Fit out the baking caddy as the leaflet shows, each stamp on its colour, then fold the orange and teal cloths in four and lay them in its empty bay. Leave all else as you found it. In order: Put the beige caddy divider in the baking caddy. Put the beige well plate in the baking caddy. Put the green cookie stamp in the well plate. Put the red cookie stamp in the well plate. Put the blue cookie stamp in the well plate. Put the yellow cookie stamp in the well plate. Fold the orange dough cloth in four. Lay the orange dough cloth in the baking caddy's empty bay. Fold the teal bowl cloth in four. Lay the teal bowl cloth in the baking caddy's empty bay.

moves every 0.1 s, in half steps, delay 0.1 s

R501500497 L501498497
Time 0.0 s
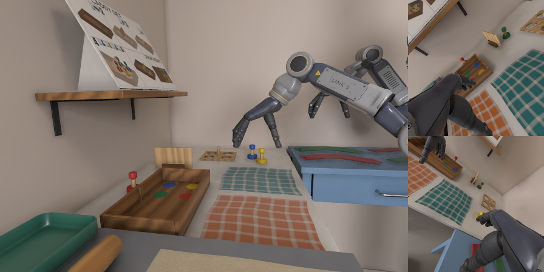C510 R614521471500600500405500532096t515488623i521606624m504606625r487607622l472604602e685530462 L536535421500600500595500468096t515512623i521394624m504394625r487393622l472396602e607523364

Rm500498500
Ri498500500m500481499r500489501l500498501
R504498498i496500500m500456485r500458494l502476507
Ri495500500m502445462r502437467l506446496
Rm502459456r503450448l507439468
Ri498500500m502483469r502477457l505462455
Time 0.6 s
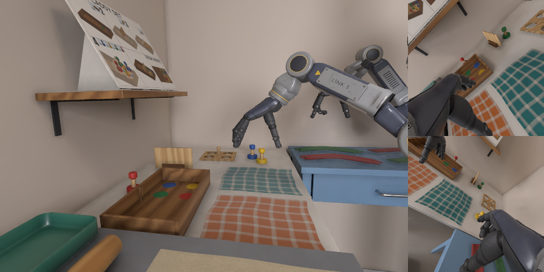C510 R614520471500600500405500532073t515488623i516605624m505548591r489543590l477549597e685530462 L536535421500600500595500468096t515512623i521394624m504394625r487393622l472396602e607523364

Rl501489465
Rm500499494l500500486
Rm500500496r500500498l500502495
Rr500500498l500501497
Rr500500498 Li501500500r500511501l500502501
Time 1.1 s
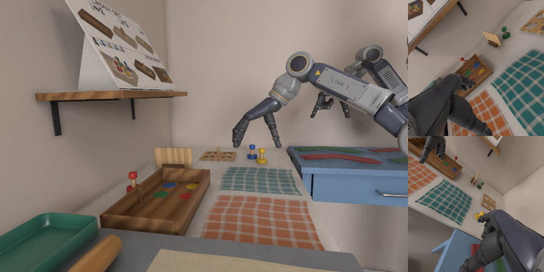C510 R614520471500600500405500532072t515488623i515605624m506544575r490539569l478539561e685530462 L536535421500600500595500468096t515512623i521394624m504394625r487393622l472396602e607523364

Rr500500498l501500499 Li502500500m501500500r500542494l502524507
Rl501500499 Li502500500m502500500r502563467l506554496
Lr503551448l507561468
Rr500501499 Lr502523457l505538455
Ll501511465
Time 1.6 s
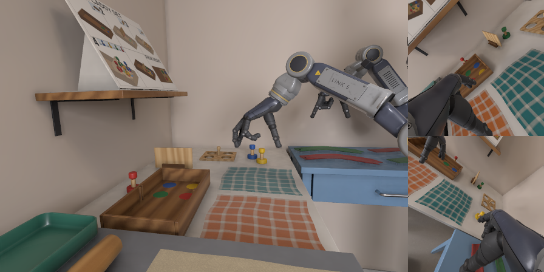C510 R614520471500600500405500532072t515488623i515605624m506544575r490539567l479539560e685530462 L536535421500600500595500468096t515512623i523394624m506394625r490461575l479462577e607523364

Rr500501499 Ll500500486
Lr500500498l500498495
Lr500500498l500499497 B503500501
Lr500500498 B511501503
Lr500500498l501500499 B522502506
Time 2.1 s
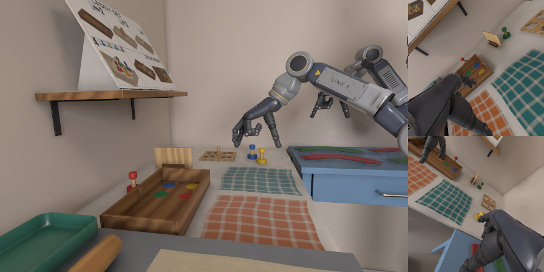C510 R613520471500600500405500532072t515488623i515605624m506544575r490540566l479539560e683530463 L535534421500600500595500468096t515512623i523394624m506394625r490461569l478461561e605523364

Ll501500499 B532503509
B540504512
R493502499 Lr500499499 B546505514
B551505515
Lr500499499 B553505515
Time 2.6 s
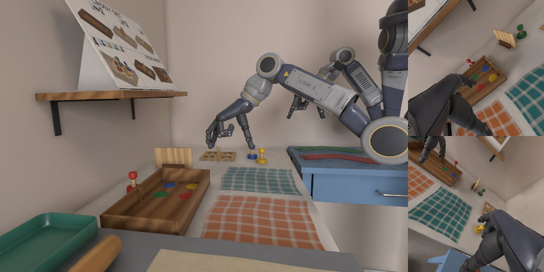C510 R585521473500600500404500527072t515488623i515605624m506544575r490540566l479539560e657530468 L510535419500600500596500473096t515512623i523394624m506394625r490460567l479461560e584523366

B552505515
L504498498 B549505515
B544504513
B537504511
B528503508
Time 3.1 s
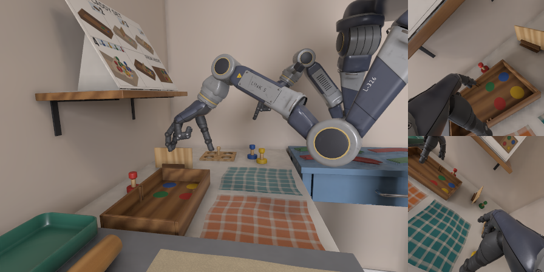C510 R555521474501600500402501522072t515488623i515605624m506544575r490540566l479539560e628530472 L483535416500600500598499478096t515512623i523394624m506394625r490460566l479461560e560523366

B518502506
B508500503
hold
hold
hold
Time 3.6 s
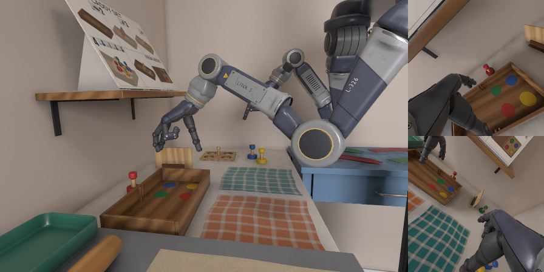C510 R550520474500600500402500521072t515488623i515606624m506544575r490540566l479539560e622530473 L479534415500600500598500479096t515512623i523394624m506394625r490460566l479461560e556523366

hold
hold
hold
hold
hold
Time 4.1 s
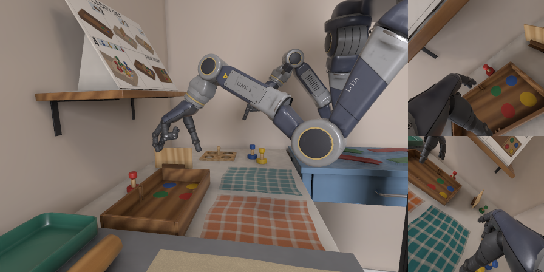C510 R550521474500600500402500521072t515488623i515606624m506544575r490540566l479539560e622530473 L478535415500600500598500479096t515512623i523394624m506394625r490460566l479461560e556523366

hold
hold
R501508497e499508503 L501508497e498508501
R502524499e499524503 L501522497e498522501
R502538499e501538497 L502538499e500538500
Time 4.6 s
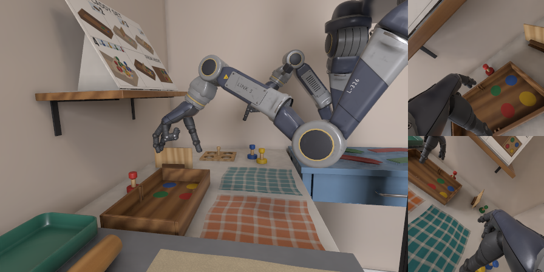C510 R550523474500600500402500521072t515488623i515606624m506544575r490540566l479539560e622533473 L478537415500600500598500479096t515512623i523394624m506394625r490460566l479461560e556525366

R502548499e503546483 L502548499e502542499
R501550497e504548476 L502550499e504544498
R503544496e500544487 L501544497e502540499
R504538498e498540501 L501538497e498540501
R502532499e497536521 L502530499e496538502
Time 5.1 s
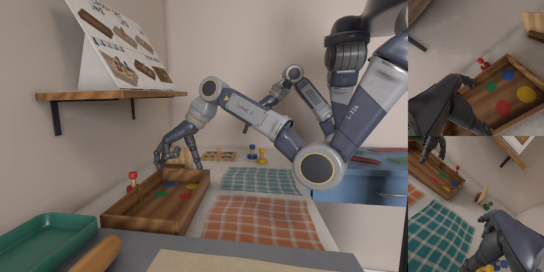C510 R550536474500600500402500521072t515488623i515606624m506544575r490540566l479539560e622545469 L478550415500600500598500479096t515512623i523394624m506394625r490460566l479461560e556537366

R502520499e495524536 L502518499e493528503
L502504499
hold
hold
hold
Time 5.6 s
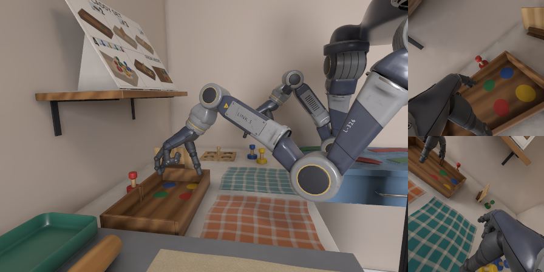C510 R550538474500600500402500521072t515488623i515606624m506544575r490540566l479539560e622548473 L478552415500600500598500479096t515512623i523394624m506394625r490460566l479461560e556541366

hold
R491502500503494501500t500508501i500492501 L509498482501502502500t500492501i500511501m500508500
R478504504504488505500t500512501i500489501 L519496460501506502500t500488501i500515501m500512500
R463508507508478507500t500512501i500487501 L530492432502510504500t500488501i501513500m500512500
R452510510511472510500t500513500i500487500 L538490413502514504500t500488500i501511500m500512500
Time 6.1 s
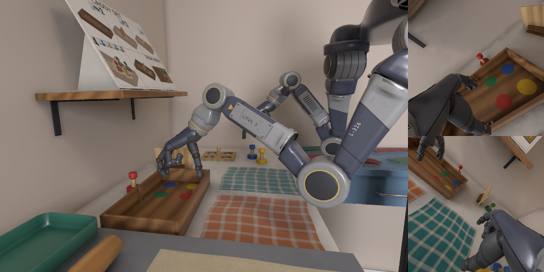C510 R545540475498600503401497512055t515499624i516594625m506544575r490540566l479539560e622548475 L482552407498600501597502475079t515501624i523409625m506405625r490460566l479461560e560544362

R443510512511468510500t500513500i500486500 L542494402502516504500t500487500i500512500m500512500
R440510513511466510500t500513500i500487500 L544496401503516505500t500488500i500512500m500512500
R440512513511466513500t500512500i500487500 L545498401503516505500t500488500i500506500m500512500
R443510514511468513500t500511500i500488500e494484534 L545500401502516504500t500496500i500505500m500505500
R443508514512468512500t500509500i500495500e490478543 L543500400502516504500t500497500m500505500
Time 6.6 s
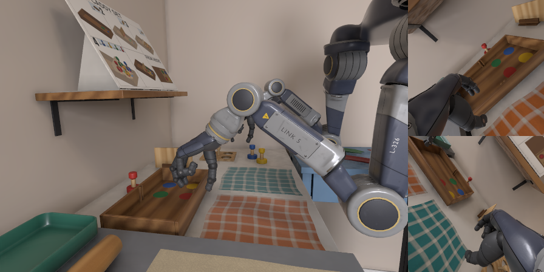C510 R528543480486598511403488480026t515518624i516573625m506544575r490540566l479539560e619544485 L493551380493600503592507460047t515484624i524422625m506422625r490460566l479461560e576551351

R440504513512466512500t500508500i500496500 L542500402502516504500t500497500
R440502513511466513500t500502499i500495499m500500499r500500499 L536500418502514504500t500497500i500502500
R441500515511466513500t501513497i502482496m500500497r500500497l500500498 L527500440501510502500t501486498i499508499m500507498r500500498l500500498
R441500515512466512500t500503499i500497499m500499500r500500499l500499500 L515500466500506500500t500497500i500502500m500502500r500500499l500501500
R441498515512466512500t501515497i501489497m500500499r500500498l500500499 L506500488t500502500i500498500m500499500l500500501
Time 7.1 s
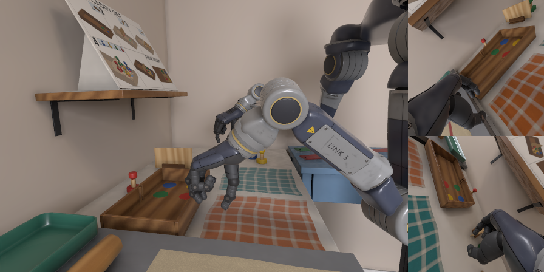C510 R511544484472595515416484448006t516530623i517560623m506543573r490540565l479539558e612536496 L501551361491599506586511451031t516475624i523430625m506428624r490460565l479461559e585552348

R441498515512466512500t499495502i498509503m500500502r500500501l500500501 Lr500500501l500500501
R441500515511468513500i498507502 L502500499
R441500515511468513500
R441500515512466512500r500500501
R443502514512466512500i500501500
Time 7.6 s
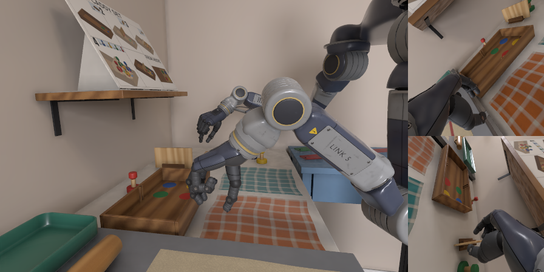C510 R493544488458590514439483423015t515526625i515567625m506544575r490540566l478539559e600528504 L501551361491599506586510450041t515481624i523425625m506425625r490460566l478461560e585552348

R443504514512468512500
R442508517512468512500e443466510
R442512517512466512500
R443512516512466512500
R447510514511470510500
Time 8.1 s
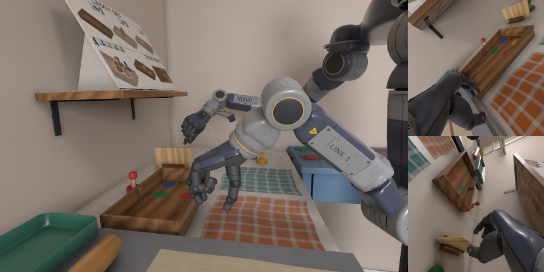C510 R476546493445583508468488406015t515525625i515568625m506544575r490540566l478539559e584519505 L501551361491599506586510450041t515481624i523425625m506425625r490460566l478461560e584552348

R459506511508476507500
R474504506507484505500
R489502501504492505500
hold
R503498501
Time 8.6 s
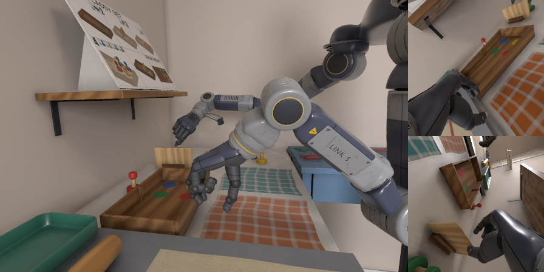C510 R469548495441580504481491402015t515525625i515568625m506544575r490540566l478539559e575514503 L501551361491599506586510450041t515481624i523425625m506425625r490460566l478461560e585552348

hold
hold
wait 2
R503498496
R505496496 L503498496
hold
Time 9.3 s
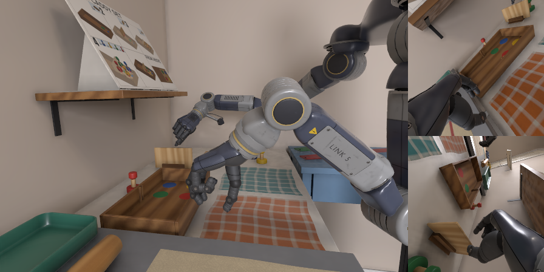C510 R469547495441580504481491402015t515525625i515568625m506544575r490540566l478539559e575514503 L501551361491599506586510450041t515481624i523425625m506425625r490460566l478461560e585552348

hold
L502498499
hold
R499502498t500506500i500495500
R496508500
R489518501t500506500i500495500 L502500499
R480528501t500506500i500495500
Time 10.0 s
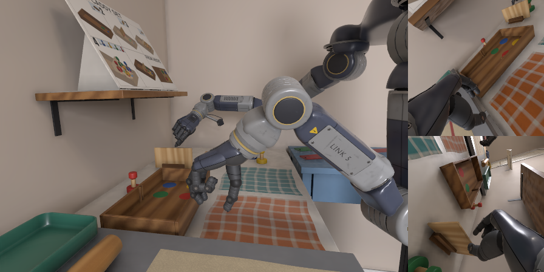C510 R467550495441580504481491402007t515531625i515563625m506543575r490540566l478539559e574514502 L501551361491599506586510451041t515481624i523425625m506425625r490460566l478461560e584552348

R478532500t500505500i500495500
R479528501t500505500i500495500
R486518502t500506500i500495500
R494508501t500506500i501495500
Rt500506500i501494500
